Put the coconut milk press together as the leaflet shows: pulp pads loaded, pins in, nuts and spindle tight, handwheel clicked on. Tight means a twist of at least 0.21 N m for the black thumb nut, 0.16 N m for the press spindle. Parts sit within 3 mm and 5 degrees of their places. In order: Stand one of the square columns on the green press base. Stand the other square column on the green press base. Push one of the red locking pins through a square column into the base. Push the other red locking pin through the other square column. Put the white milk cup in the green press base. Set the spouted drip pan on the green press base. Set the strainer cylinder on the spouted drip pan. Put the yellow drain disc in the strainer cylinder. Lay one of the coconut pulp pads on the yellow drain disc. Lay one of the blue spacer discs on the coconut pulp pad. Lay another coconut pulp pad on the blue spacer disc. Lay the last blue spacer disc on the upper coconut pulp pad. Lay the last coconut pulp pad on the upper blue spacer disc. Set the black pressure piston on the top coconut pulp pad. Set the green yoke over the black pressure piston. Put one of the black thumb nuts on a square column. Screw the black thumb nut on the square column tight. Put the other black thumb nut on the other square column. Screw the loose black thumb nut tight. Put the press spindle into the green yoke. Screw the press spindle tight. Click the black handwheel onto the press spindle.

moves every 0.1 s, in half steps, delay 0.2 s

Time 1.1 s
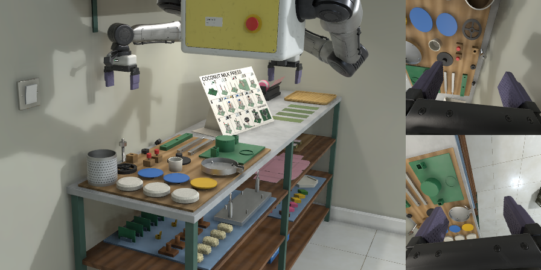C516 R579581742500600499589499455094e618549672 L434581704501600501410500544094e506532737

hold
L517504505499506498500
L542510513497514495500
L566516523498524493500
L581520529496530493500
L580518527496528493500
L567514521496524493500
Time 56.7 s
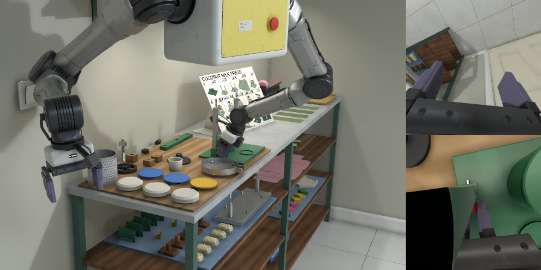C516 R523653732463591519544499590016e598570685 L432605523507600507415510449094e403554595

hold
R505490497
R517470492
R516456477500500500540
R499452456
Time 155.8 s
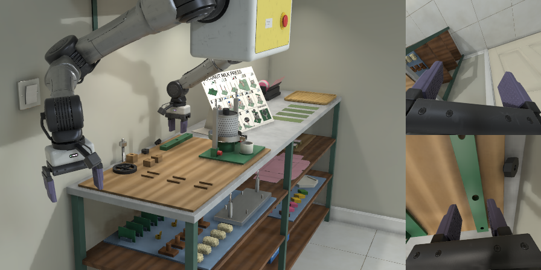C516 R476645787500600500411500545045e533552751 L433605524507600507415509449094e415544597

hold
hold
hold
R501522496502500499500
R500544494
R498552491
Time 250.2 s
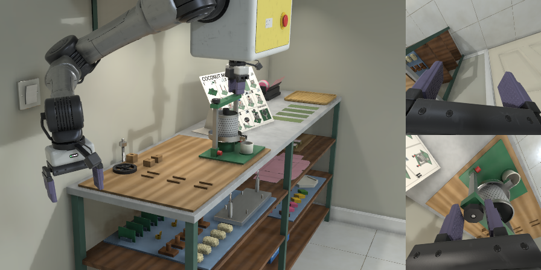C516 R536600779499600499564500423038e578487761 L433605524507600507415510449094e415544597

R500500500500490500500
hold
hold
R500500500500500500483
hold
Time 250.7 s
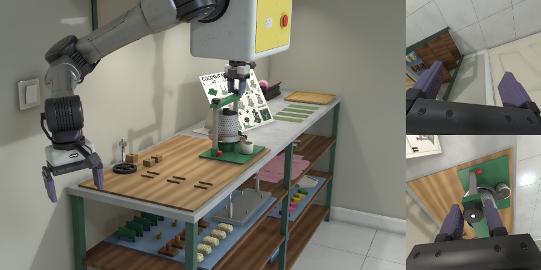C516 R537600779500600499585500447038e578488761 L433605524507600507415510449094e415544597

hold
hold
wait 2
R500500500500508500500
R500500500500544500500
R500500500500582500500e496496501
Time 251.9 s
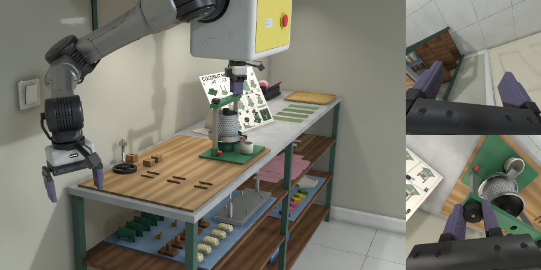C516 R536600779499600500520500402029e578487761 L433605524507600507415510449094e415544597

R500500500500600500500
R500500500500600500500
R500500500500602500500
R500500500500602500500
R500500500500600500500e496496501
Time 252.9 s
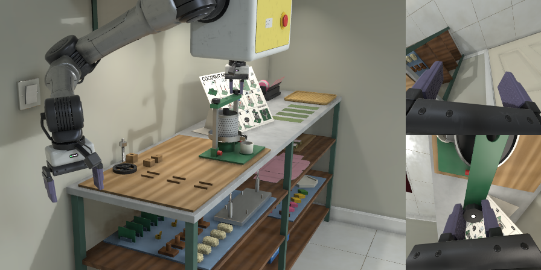C516 R536600781500600502401500517029e577487761 L433605524507600507415509449094e415544597

R500500500500602500500
R500500500500602500500
R500500500500596500514
R500500500500564500509
R500500500500530500500
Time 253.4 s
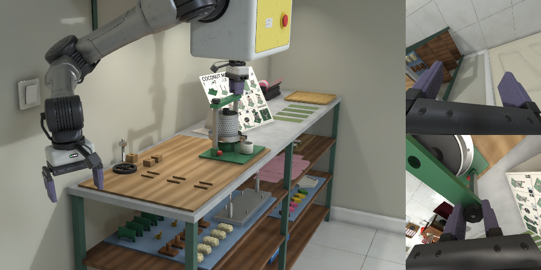C516 R537600781501600501457499590029e576487761 L433605524507600507415509449094e415544597

R500500500500510500500
hold
hold
hold
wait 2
R500500500500458500500
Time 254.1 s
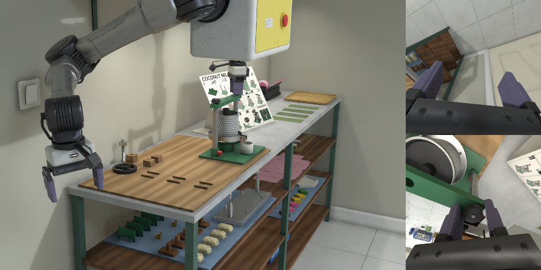C516 R538600780501600501478499598038e576487761 L433605524507600507415510449094e415544597

R500500500500414500500
R500500500500400500500e496496501
R500500500500398500500
R500500500500398500500
R500500500500398500500
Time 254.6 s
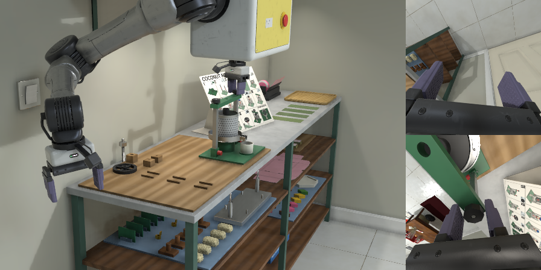C516 R537600781501600501426500567038e576487761 L433605524507600507415509449094e415544597

R500500500500400500500
R500500500500400500500
R500500500500398500500
R500500500500398500500
R500500500500398500500
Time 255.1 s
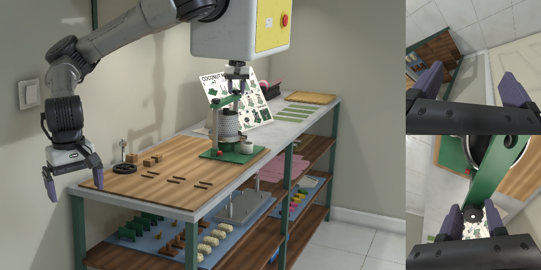C516 R536600781499600501403500477038e577487761 L433605524507600507415510449094e415544597

R500500500500398500500e496498501
R500500500500400500500
R500500500500400500500
R500500500500398500500
R500500500500398500500
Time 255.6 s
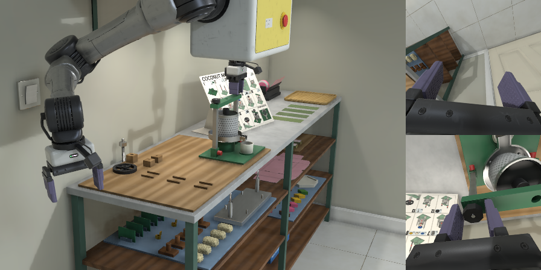C516 R536600780499600500464500407038e577487761 L433605524507600507415510449094e415544597

R500500500500400500500
R500500500500400500500
R500500500500398500500
R500500500500398500500
R500500500500398500500e496496501
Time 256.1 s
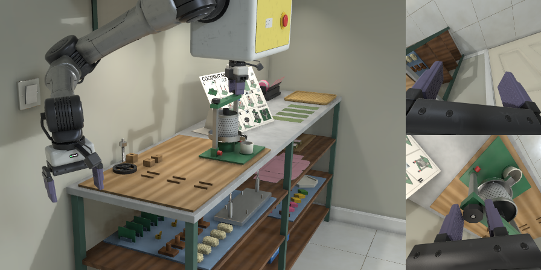C516 R536600779499600499557500418038e578488761 L433605524507600507415510449094e415544597

R500500500498400499500
R500500500500400500500
R500500500500404500500
R500500500500436500500
R499500502500470500500
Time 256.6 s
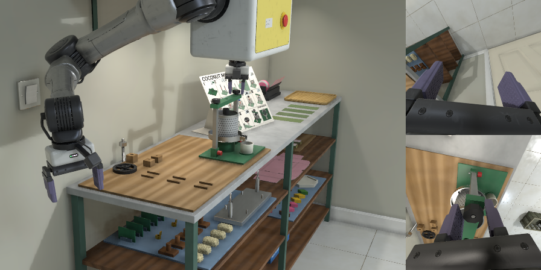C516 R537601779500600499600500500038e578488761 L433605524507600507415510449094e415544597

hold
hold
hold
R500500500500500500483
hold
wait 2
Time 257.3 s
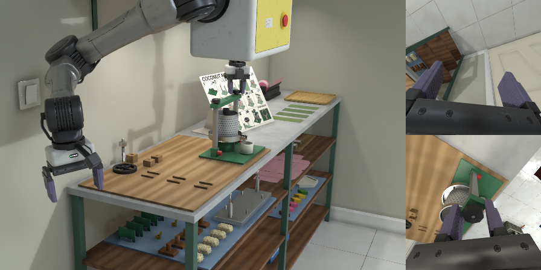C516 R537601779501600499598499522038e578488761 L433605524507600507415510449094e415544597

hold
hold
R500500500500522500500
R500500500500562500500
R501500498500590500500
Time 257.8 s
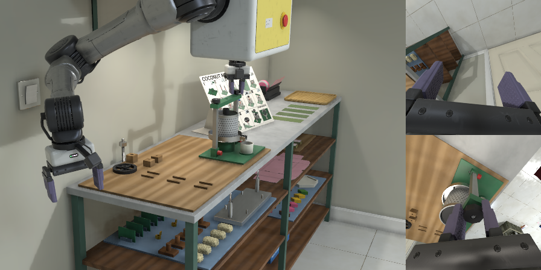C516 R537601779501600499598500520029e578488761 L433605524507600507415510449094e415544597

R501498498500598500500e496496501
R500498500500598500500
R500500500500600500500
R500500500500600500500
R500500500500598500500e496496501
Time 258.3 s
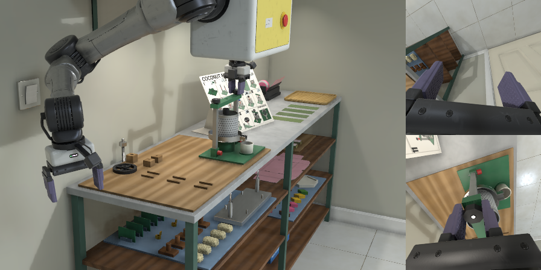C516 R537601779499600499579500439029e578488761 L433605524507600507415509449094e415544597

R500500500500598500500
R500500500500598500500
R500500500500598500500
R500500500500600500500
R500498500500598500500e496496501
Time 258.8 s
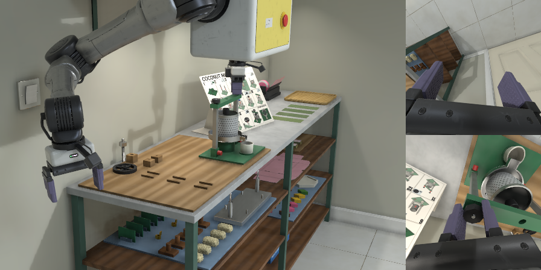C516 R536601779499600500497500400029e578487761 L433605524507600507415510449094e415544597

R500498500500598500500
R500498500500598500500
R500500500500600500500
R500500500500598500500e496496501
R500500500500598500500
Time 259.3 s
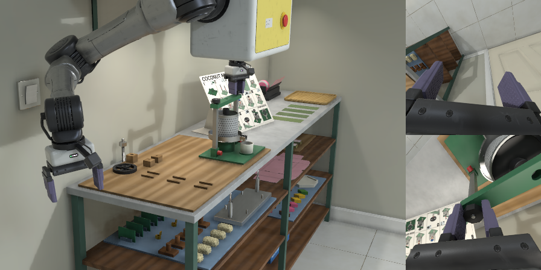C516 R536601780499600501417500444029e577487761 L433605524507600507415509449094e415544597

R500500500500592500500
R500500500500580500500
R500500500500572500500
R500500500500570500500
R500500500500570500500
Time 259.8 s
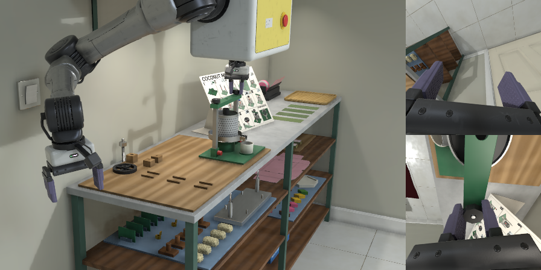C516 R537601781500600501403500525029e577487761 L433605524507600507415510449094e415544597

R500500500500570500500e496496501
R502500501500556500500
R502500501500530500500
hold
hold
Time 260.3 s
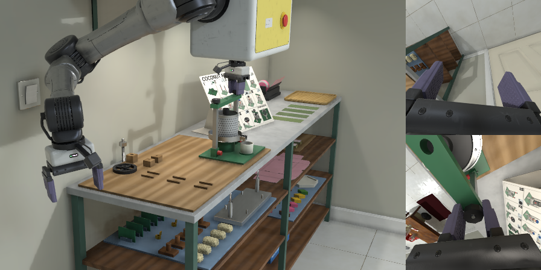C516 R537601781501600501431499572031e577487761 L433605524507600507415509449094e415544597

R500500500500502500514
R500500500500502500509
hold
hold
R500496500500500500500
R500482500
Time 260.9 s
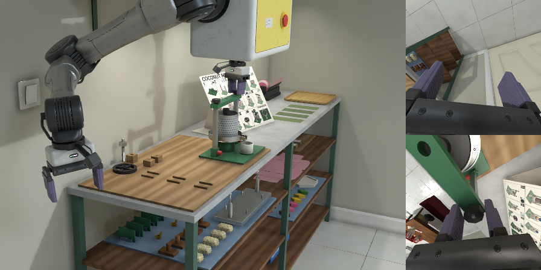C516 R537601781501600501432499574042e577487761 L433605524507600507415510449094e415544597

R500468500
R500464500
R500470500
R500482500
hold
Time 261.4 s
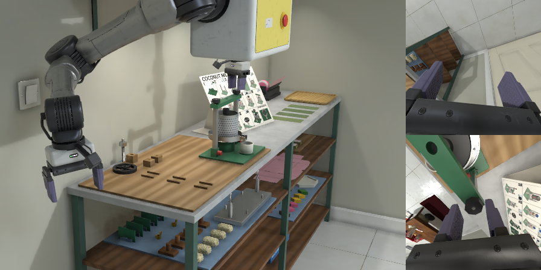C516 R537595781500600502432499574039e575480760 L433605524507600507415510449094e415544597

hold
hold
L500502500
R500502500e499500504 Le502496499
Re503502505 Le504490499
Re507504506 Le507486498
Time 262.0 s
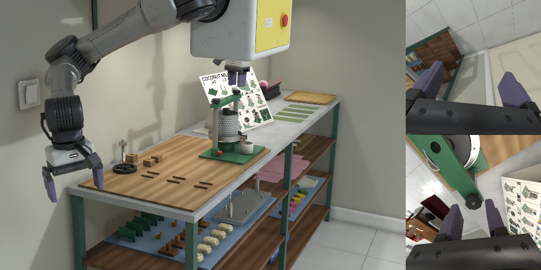C516 R537593781501600501432499574039e574478760 L433605524507600507415509449094e415544597

Re509504504 Le509484498
R500500500e512504503 Le509482498
R500500500e512506503 L500500500e507486498
R500498500e508504500 L500498500e504490499
Le502494501
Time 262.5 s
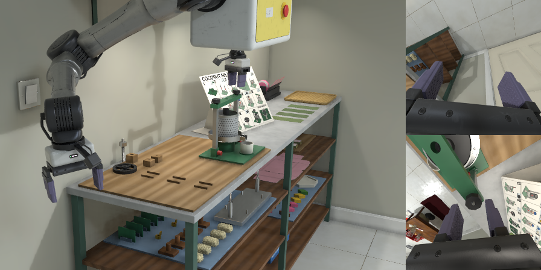C516 R537593781501600501432499574039e576479761 L433605524507600507415510449094e417540596

hold
hold
R484496492499490504504
R465492483500478506500
R442496470503464511500
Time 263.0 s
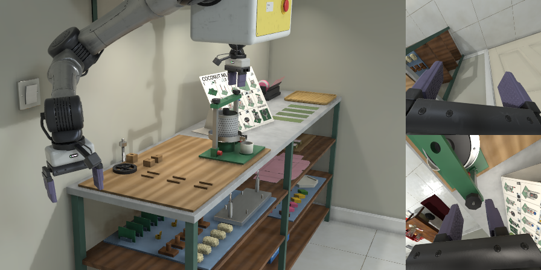C516 R537593781501600501432499574039e577479761 L433605524507600507415510449094e417539596

R426502460502452515500
R420510457504448517500
R422516459506450518500
R422522459508448518500e556662459
R414526457510446519500e521652460
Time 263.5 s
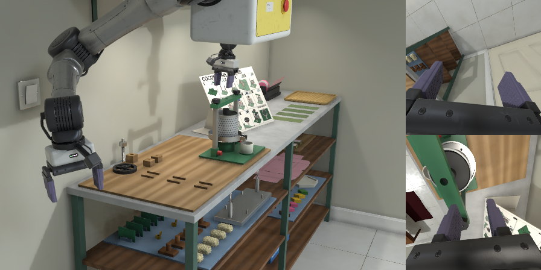C516 R521593772489599501411489544043e582490760 L433605524507600507415509449094e417538596

R406530455513444520500
R406534455515442520500
R411536452518442519500
R411536452520444520500
R411538454521446522500
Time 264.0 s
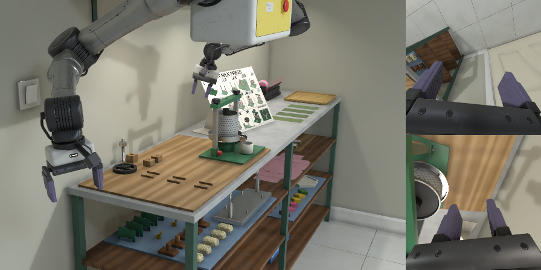C516 R497600760471596501405471492043e586528751 L433605524507600507415509449094e417539596

R412540457524446521500
R414542457526446521500
R416542458527448522500
R416544456530448520500
R416546458532450521500
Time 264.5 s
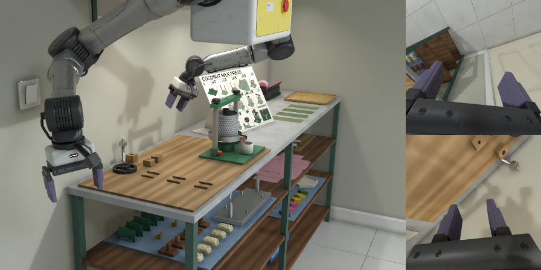C516 R471611747453588500430462439043e571548744 L433605524507600507415509449094e417539596

R417548460532452521500
R420548459534452519500
R424548460536456520500e432526476
R429546463534460519500e434522475
R445538471527468515500e446518478
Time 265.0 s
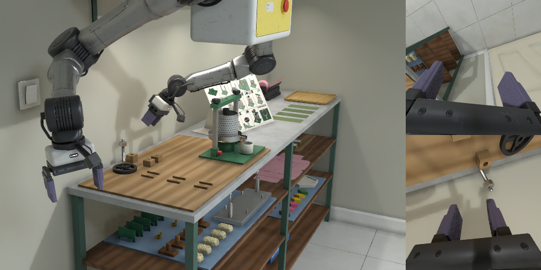C516 R448623735437578498475478406043e553560736 L433605524507600507415509449094e417539596

R462528480520478509500e461512482
R480516491513488505500e478506488
R495506497
R502502501
hold
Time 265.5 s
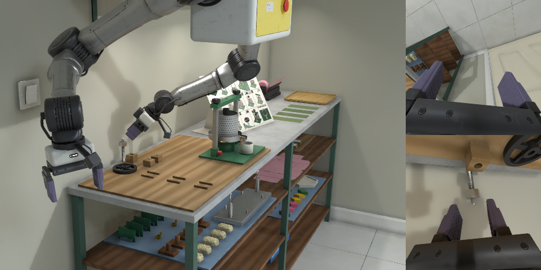C516 R434632727428570498503500400043e539564731 L433605524507600507415509449094e417538596

hold
R496512501
R487532501
R482542499498500499500
R482542499
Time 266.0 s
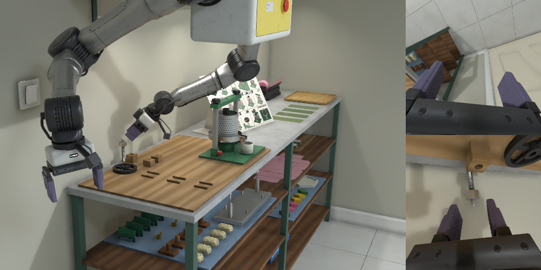C516 R434633727428570498503500400043e539565731 L433605524507600507415510449094e417538596

R485534500
R490526499
R496516501
hold
R500500500
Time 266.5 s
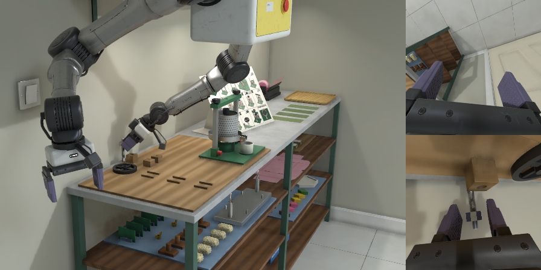C516 R429643727428570497503499400043e529566727 L433605524507600507415509449094e417538596

R501500498500500500476
hold
hold
hold
hold
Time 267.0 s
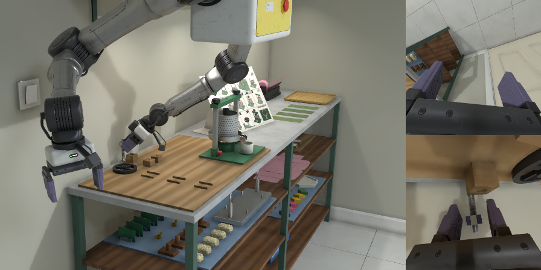C516 R429644727428570497503499400043e528566727 L433605524507600507415510449094e417538596

hold
R502496501
R508480500
R514462502
R518458503
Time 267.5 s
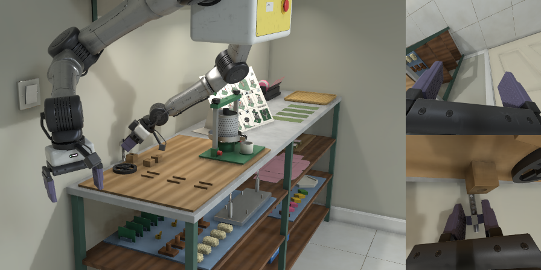C516 R430643727429570497503499400029e529566727 L433605524507600507415509449094e417538596

R514462502
R508478500
L500500500
hold
hold
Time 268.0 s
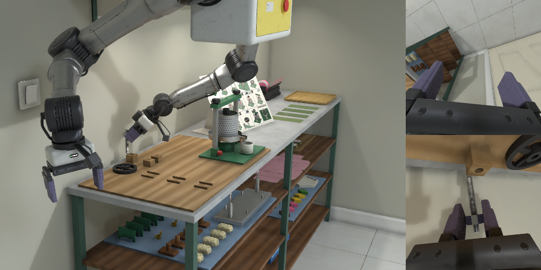C516 R433635727429570497503499400029e537565730 L433605524507600507415510449094e417538596

R510478503501490498500e506474533
R523454506503480495500e513448563
R541442517504472491500e520426582
R555442518503464490500e524412585
R567444519502462492500e525404579
R569446522502462492500e528406567
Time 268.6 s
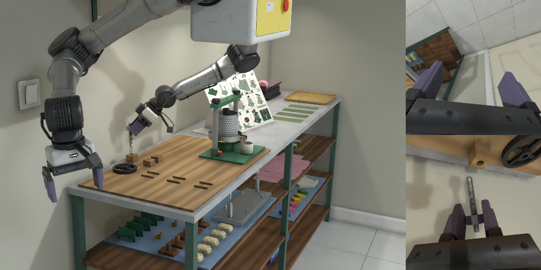C516 R438627729432573490516501401029e540556741 L433605524507600507415510449094e417539596

R571448522500462492500e534418552
R571448522500462494500
R573450523499462498500
R573452521499460498500
R575452523499460498500
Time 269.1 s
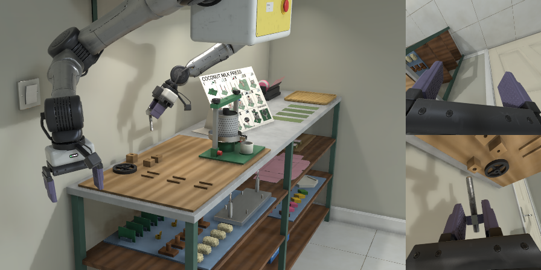C516 R457612735445578469549501413029e549533757 L433605524507600507415510449094e417539596

R576454526498462499500
R576456526496462501500
R578456526494462500500
R578456526493462502500
R578458524493462504500
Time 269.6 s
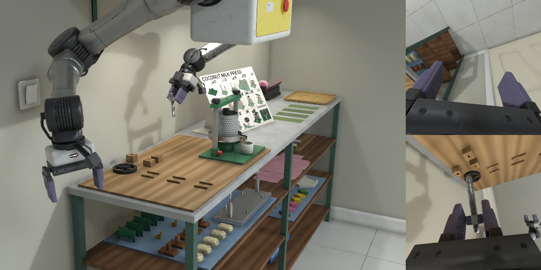C516 R477600741460578451577499436029e564521760 L433605524507600507415510449094e417539596

R580460525493462504500
R580460527493462504500
R585460530491466504500
R590460534491472504500
R596464537495484503500
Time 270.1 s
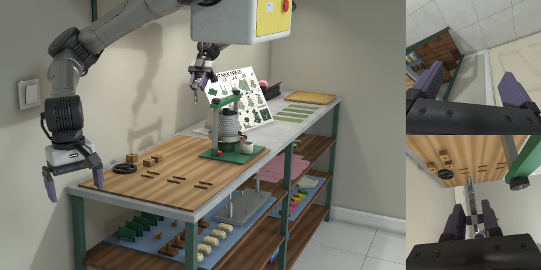C516 R499588748478573435594499467029e574510761 L433605524507600507415510449094e417539596

R594474537498494501500
R577494530
R556512523
R528512511
R510504503
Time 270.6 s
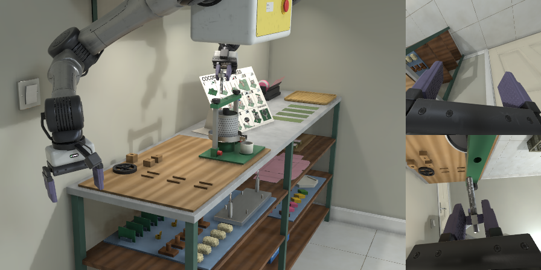C516 R523581758485570430598500480029e584498759 L433605524507600507415510449094e417539596

hold
hold
R499512502
R498522501498500501500
R498524499
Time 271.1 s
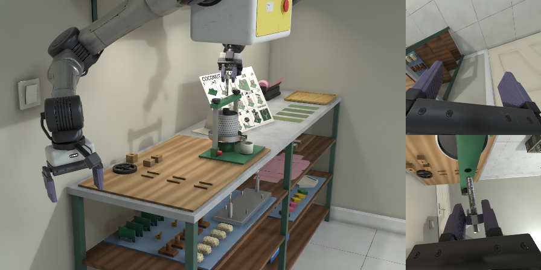C516 R527583759486570430598500480029e585497759 L433605524507600507415509449094e417539596

R500520500
R500514500
hold
hold
R500500492
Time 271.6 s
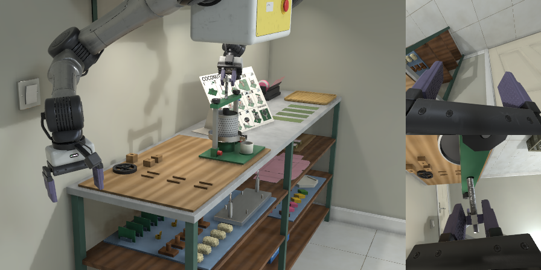C516 R527586760485568428598501480029e583501759 L433605524507600507415510449094e417538596

R501488490
R500486494
hold
hold
hold
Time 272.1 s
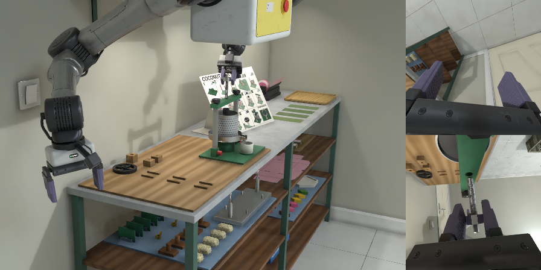C516 R527585759485569429598500480029e584499759 L433605524507600507415510449094e417539596

R501504502504500501500
R501508504508500502500
R501514502
R502518501
R501514498
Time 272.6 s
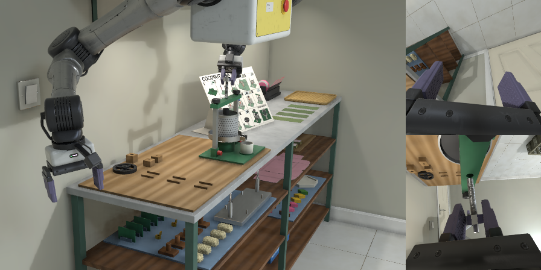C516 R527586759485571431598502480029e584498759 L433605524507600507415509449094e417539596

hold
hold
R500500494
R500490494
R499488496
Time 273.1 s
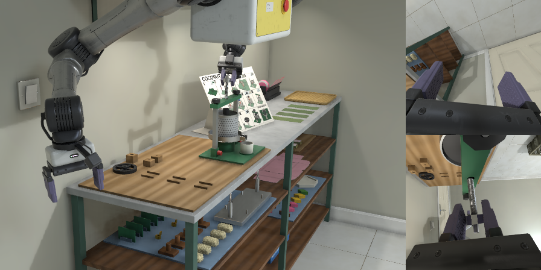C516 R527586760484570431598502480029e584499759 L433605524507600507415510449094e417539596

hold
R500496500500500500500
hold
hold
R499504504502500501500
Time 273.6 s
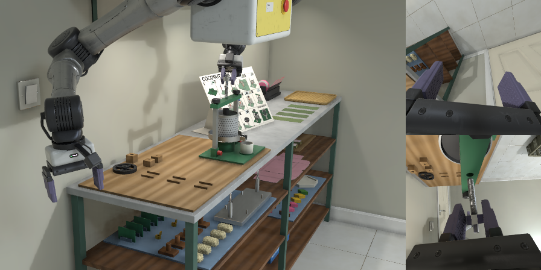C516 R527585759485571432598502480029e585498759 L433605524507600507415509449094e417539596

R497508505504500499500
R498514501
R500516500502500501500
R502512501
hold
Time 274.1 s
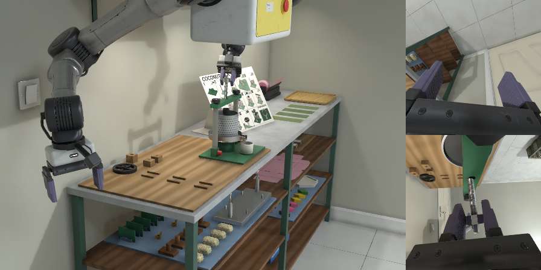C516 R526586760485572433598502480029e584498759 L433605524507600507415510449094e417539596

hold
R501498496
R501488496
R501486498
hold
